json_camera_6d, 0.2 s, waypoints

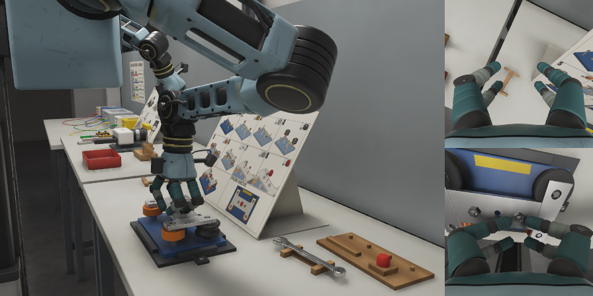R -98 138 805, -7 99 14, 56 15 -81, 16, tips 19 -16 109, 19 16 109, -19 15 109, -19 -16 109. L -125 -109 1229, 30 80 53, 77 12 -63, 56, tips 19 36 131, 19 -36 131, -19 -36 131, -19 36 131. Base. Camera 353, 0 -98 -19
{"right": {"position": [-0.098, 0.138, 0.805], "rotation": [0.826, -0.025, 0.563, 0.559, 0.154, -0.815], "gripper": 0.016, "thumb": [0.019, -0.016, 0.109], "index": [0.019, 0.016, 0.109], "middle": [-0.019, 0.015, 0.109], "ring": [-0.019, -0.016, 0.109]}, "left": {"position": [-0.125, -0.109, 1.229], "rotation": [0.562, -0.594, 0.575, 0.770, 0.121, -0.627], "gripper": 0.056, "thumb": [0.019, 0.036, 0.131], "index": [0.019, -0.036, 0.131], "middle": [-0.019, -0.036, 0.131], "ring": [-0.019, 0.036, 0.131]}, "base": [0.000, 0.000, 0.000]}

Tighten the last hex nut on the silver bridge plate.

{"right": {"position": [-0.088, 0.139, 0.797], "rotation": [0.325, -0.095, 0.941, 0.946, 0.056, -0.321], "gripper": 0.016, "thumb": [0.019, -0.015, 0.109], "index": [0.019, 0.016, 0.109], "middle": [-0.019, 0.015, 0.108], "ring": [-0.019, -0.016, 0.108]}, "left": {"position": [-0.126, -0.110, 1.229], "rotation": [0.562, -0.594, 0.575, 0.770, 0.121, -0.627], "gripper": 0.056, "thumb": [0.019, 0.036, 0.131], "index": [0.019, -0.036, 0.131], "middle": [-0.019, -0.036, 0.131], "ring": [-0.019, 0.036, 0.131]}, "base": [0.000, 0.000, 0.000]}
